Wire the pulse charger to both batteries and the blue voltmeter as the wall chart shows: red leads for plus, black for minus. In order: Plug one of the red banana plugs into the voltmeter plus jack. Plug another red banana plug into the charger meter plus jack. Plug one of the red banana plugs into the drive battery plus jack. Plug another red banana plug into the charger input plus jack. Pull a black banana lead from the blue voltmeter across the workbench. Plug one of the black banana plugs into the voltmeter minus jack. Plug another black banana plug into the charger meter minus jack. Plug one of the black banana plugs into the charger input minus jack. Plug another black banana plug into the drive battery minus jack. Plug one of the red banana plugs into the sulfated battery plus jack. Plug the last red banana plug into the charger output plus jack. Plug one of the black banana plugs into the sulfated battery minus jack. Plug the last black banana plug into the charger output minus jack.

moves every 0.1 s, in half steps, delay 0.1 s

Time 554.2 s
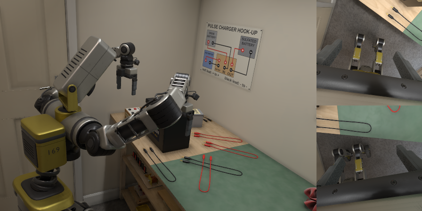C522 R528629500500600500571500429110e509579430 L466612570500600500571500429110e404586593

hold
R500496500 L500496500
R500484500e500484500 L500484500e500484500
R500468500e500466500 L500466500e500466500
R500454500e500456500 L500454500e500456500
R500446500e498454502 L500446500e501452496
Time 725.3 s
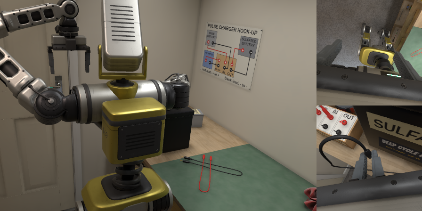C522 R483659598532572561588500453011e533591554 L422568483500600500589500545110e366536443

B561500500
B562500500
B559500500
B553500500
B543500500
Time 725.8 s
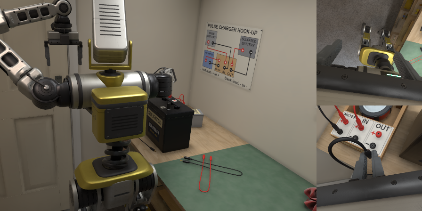C522 R469659628533572561588500453011e518592582 L407569513500600500589500545110e352536471

B532500500
B518500500
hold
hold
B500500500
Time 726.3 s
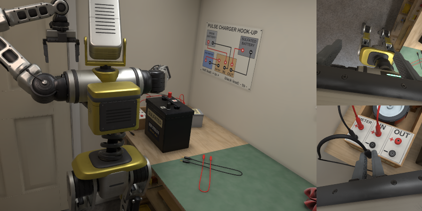C522 R463659638533572561588500453011e511592596 L402568523500600500589500545110e345536485

hold
hold
hold
hold
hold
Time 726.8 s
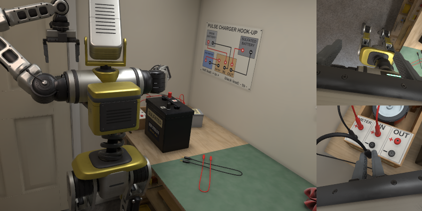C522 R463659638532572561588500453011e512592596 L402568523500600500589500545110e345536485

hold
hold
hold
hold
hold
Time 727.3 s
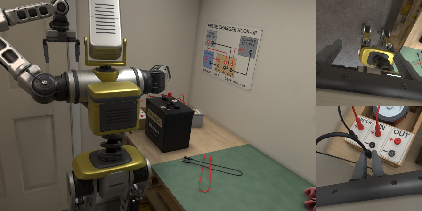C522 R463659638532572561588500453011e511592596 L402568523500600500589500545110e345536485

hold
hold
hold
hold
R508500510500506500500
R516502520500510500500
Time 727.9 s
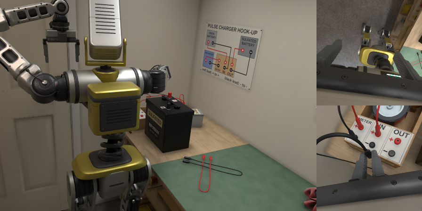C522 R463659638532572561588500453011e511592596 L402568523500600500589500545110e345536485

R521506527500514500500
R524510530502518500500
R522514528502518500500
R519516523500516500500
R515518516
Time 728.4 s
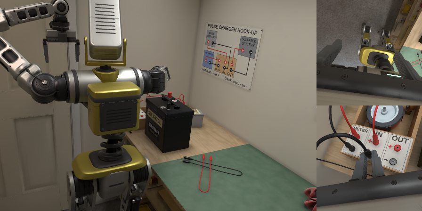C522 R469661645540572556581500441011e510593596 L402568523500600500589500545110e345536485

R508516510
R503510505
hold
hold
hold
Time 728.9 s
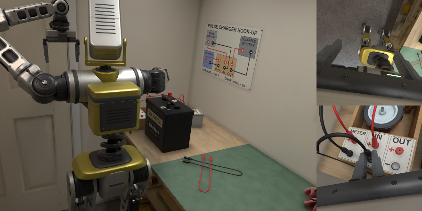C522 R471664647543572555579500438011e509595595 L402568523500600500589500545110e345536485

hold
R498502500
R494506499
R494510499
R496512499
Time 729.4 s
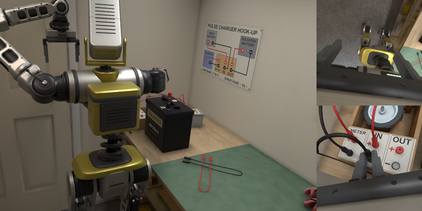C522 R470665647543572555579500438011e509596595 L402568523500600500589500545110e345536485

R500510500
R500508500
hold
R500502500
hold
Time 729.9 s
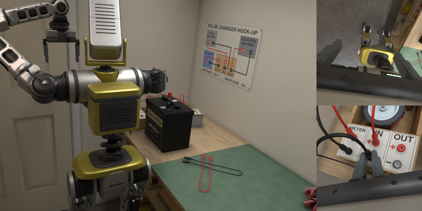C522 R470667647543572555579500438011e508597595 L402568523500600500589500545110e345536485

hold
R500508500
R500514500
R500518500
R500520500500500500500e490504500
R500522500
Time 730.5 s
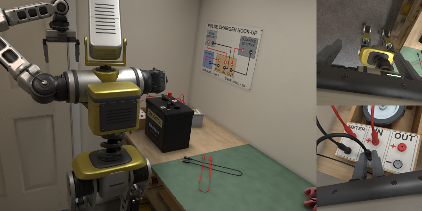C522 R470669647543572555579500438011e507598595 L402568523500600500589500545110e345536485

R500524500
R500522500
hold
hold
R500512500
R500508500
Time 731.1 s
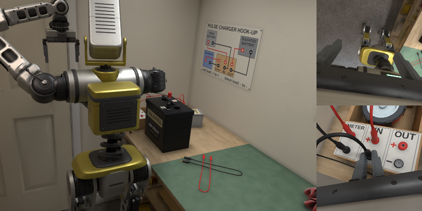C522 R470670647544571556578500438011e506599595 L402568522500600500589500545110e345535485

R500502502
R500498502
hold
hold
hold
hold
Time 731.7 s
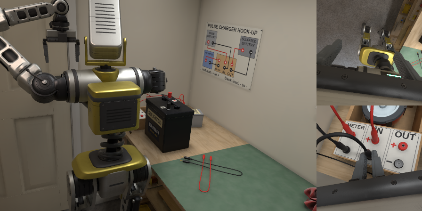C522 R470670647543572555579500438011e507598595 L402568523500600500589500545110e345536485

R498498500500500500514
R498498500500500500513
hold
R500500500
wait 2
R492484488
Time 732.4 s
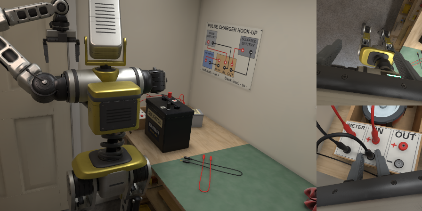C522 R470670647543572555579500438024e507598595 L402568523500600500589500545110e345535485

R483468476
R482468469492492500500
R484480470482482500500
R488488473478476499500
R489492475477474501500
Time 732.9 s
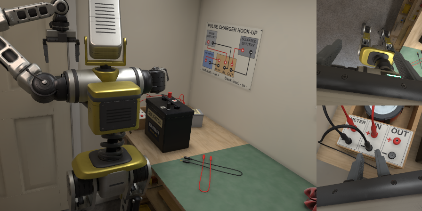C522 R466664641538577552584495446024e509595595 L402568523500600500589500545110e345535485

R491494475477476501500
R495494476477476501500e520482501
R497498477477476501500
R499500475477476501500
R499502475477476501500
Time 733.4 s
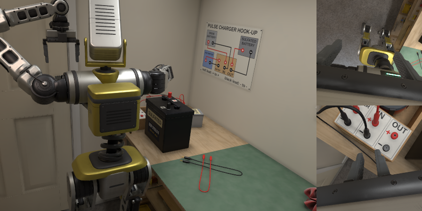C522 R464663634526587542594487469024e515591595 L402568523500600500589500545110e345536485

R500508473477476501500
R502512474477476501500
R504514472475476501500
R504516472475476501500
R504518472477476501500
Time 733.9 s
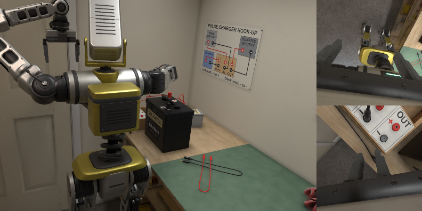C522 R465665627518595527598483494024e521590594 L402568523500600500589500545110e345536485

R506520473477476501500
R506524473477476501500
R506526475477476501500
R508530475477476501500e502504498
R513544478477476501500
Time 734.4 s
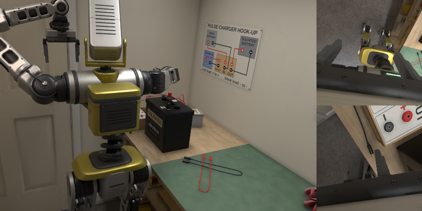C522 R466671620512599510597486520024e524592593 L402568523500600500589500545110e345536485

R514556483477478501500
R513554489482482500500
R510542494488486499500
R505522497
hold
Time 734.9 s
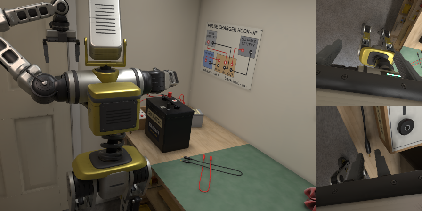C522 R469684616512599496592491538024e522597592 L402568523500600500589500545110e345536485

R500500500
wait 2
Re495486503
Re490472508
Re486468509
Re484470509
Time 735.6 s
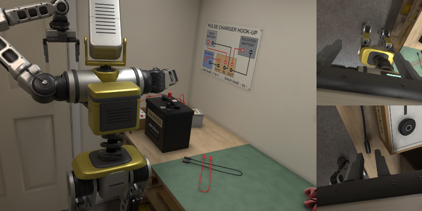C522 R469684616512599496592491538024e521595593 L402568523500600500589500545110e345536485

Re486474507
hold
hold
hold
hold
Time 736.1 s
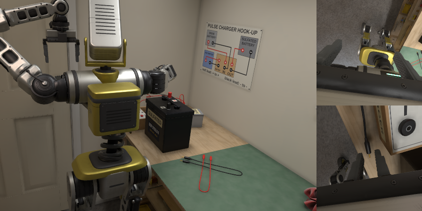C522 R469684616512599496592491538024e518590595 L402568523500600500589500545110e345536485

R500508498
R500516498
R500524498500502502500
R500530498
R503532497
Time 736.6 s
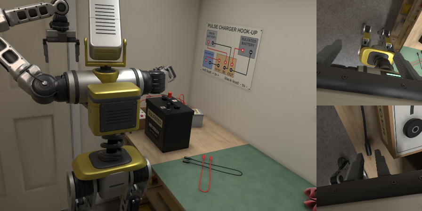C522 R469688616511599496592491537024e518592595 L402568523500600500589500545110e345536485

R503530497
R502524498
R502516498
R502508500
hold
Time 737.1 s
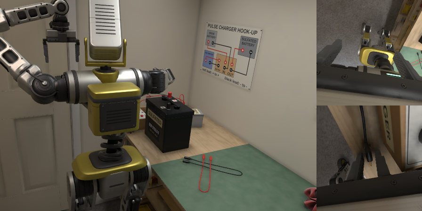C522 R470694615511599496592491537024e517596594 L402568523500600500589500545110e345536485

hold
R497500503
R497500505e489496502
hold
hold
hold
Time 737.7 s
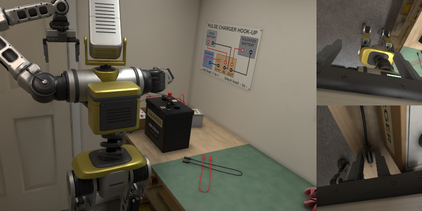C522 R469694616511599496592491538024e515595594 L402568523500600500589500545110e345535485

hold
R500500500498500500476
hold
R500502500500500500500
hold
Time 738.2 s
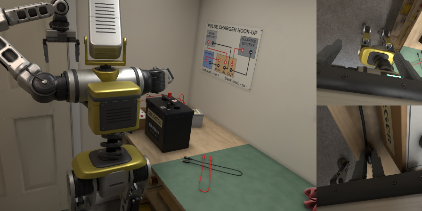C522 R470694616511599495592492538011e515595594 L402568523500600500589500545110e345535485

hold
hold
hold
R500476500
R498450500
R494424499
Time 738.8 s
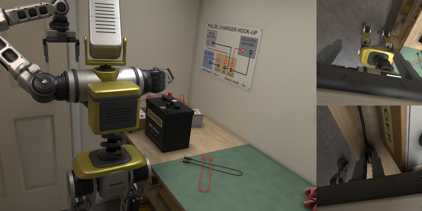C522 R470692616511599495592492538011e516595594 L402568523500600500589500545110e345535485

R490414498
R485416501503500507500e525456497
R483430502507502514500
R475448511511502523500
R467462521514502530500
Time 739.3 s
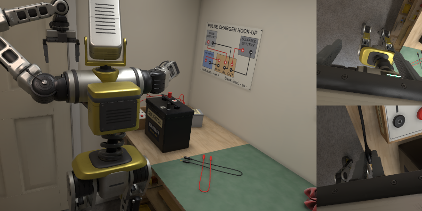C522 R467672616506600498593495537011e523584594 L402569523500600500589500545110e345536485

R460470530513502532500
R457474535515502532500
R456476541515502532500
R455476543515502532500e509502496
R457474546517502533500
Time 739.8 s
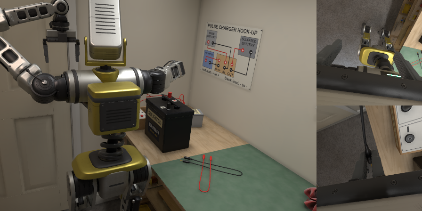C522 R456663624478597511592517536011e530584591 L402568523500600500589500545110e345536485

R459474544517502533500
R464468541515502532500
R471460539517504533500
R481452539520504531500
R489442539522504528500
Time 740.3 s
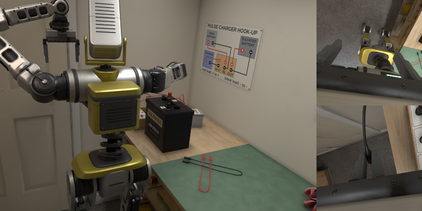C522 R446655635451583526584538538011e533585590 L402568523500600500589500545110e345535485

R499434543522504528500
R503428542522504528500e528492486
R512424540522504528500
R516418537522506528500
R524418532525506526500
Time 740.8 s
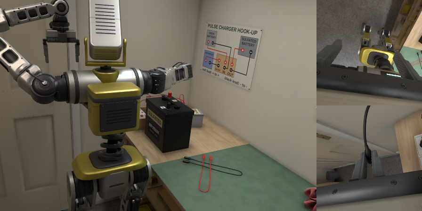C522 R445637646433561543574550544011e541584585 L402569523500600500589500545110e345536485

R527420527528504523500
R533418526528504521500
R537414527528506521500
R541414528528506523500
R545414527528506521500
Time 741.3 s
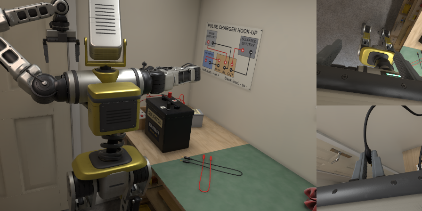C522 R453614654425533558565553554011e551584578 L402568523500600500589500545110e345536485

R550416524531506519500
R552418516531506515500
R554422508530506513500
R551428501528504512500
R556428498528504511500e524512468 Le500498500
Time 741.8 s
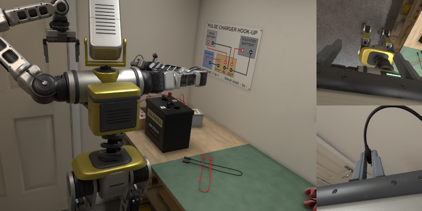C522 R466592659425504567560547565011e558587571 L402568523500600500589500545110e345536485

R562424496531506509500
R572422490535508508500
R571426483537506508500
R572432481536506506500
R579442479534506502500
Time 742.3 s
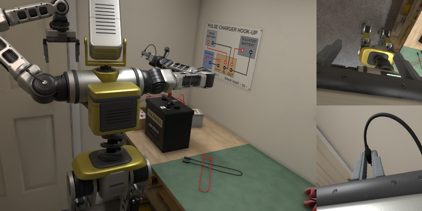C522 R483573656429478567560531574011e565584561 L402568523500600500589500545110e345536485

R585462478531506497500e518446459
R590486481528506494500
R589512489522506493500
R580540500510508490500
R573558504502508490500
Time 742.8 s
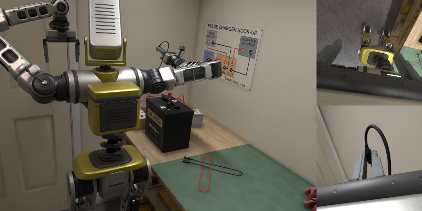C522 R506565651432462563565509576011e569570551 L402568523500600500589500545110e345536485

R570566506496508489500
R569572505494508490500
R565576504492508490500
R563578502490508490500
R562578500490508491500
